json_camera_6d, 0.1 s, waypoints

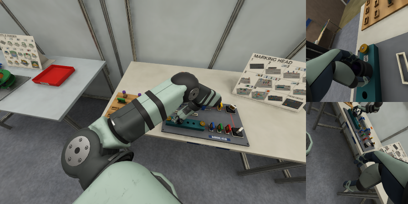R 543 433 255, 0 62 79, -26 -76 60, 51, tips 12 8 104, 20 71 105, 5 71 105, -8 34 56. L 162 104 663, 1 62 79, 88 -37 29, 41, tips 14 -13 104, 21 -66 105, 5 -66 105, -8 -34 49. Base. Head 40 52. Camera 652, 0 -62 -78
{"right": {"position": [0.543, 0.433, 0.255], "rotation": [-0.967, 0.203, -0.155, -0.255, -0.759, 0.599], "gripper": 0.051, "thumb": [0.012, 0.008, 0.104], "index": [0.020, 0.071, 0.105], "middle": [0.005, 0.071, 0.105], "ring": [-0.008, 0.034, 0.056]}, "left": {"position": [0.162, 0.104, 0.663], "rotation": [-0.471, -0.691, 0.548, 0.882, -0.373, 0.288], "gripper": 0.041, "thumb": [0.014, -0.013, 0.104], "index": [0.021, -0.066, 0.105], "middle": [0.005, -0.066, 0.105], "ring": [-0.008, -0.034, 0.049]}, "base": [0.000, 0.000, 0.000], "head": [0.700, 0.901]}

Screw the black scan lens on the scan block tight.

{"right": {"position": [0.543, 0.433, 0.255], "rotation": [-0.967, 0.203, -0.154, -0.255, -0.758, 0.600], "gripper": 0.050, "thumb": [0.012, 0.007, 0.105], "index": [0.020, 0.071, 0.105], "middle": [0.005, 0.071, 0.105], "ring": [-0.008, 0.034, 0.056]}, "left": {"position": [0.162, 0.104, 0.665], "rotation": [0.409, -0.717, 0.565, 0.912, 0.315, -0.262], "gripper": 0.027, "thumb": [0.015, -0.036, 0.099], "index": [0.019, -0.053, 0.103], "middle": [0.005, -0.055, 0.102], "ring": [-0.008, -0.035, 0.048]}, "base": [-0.001, 0.000, 0.000], "head": [0.695, 0.900]}
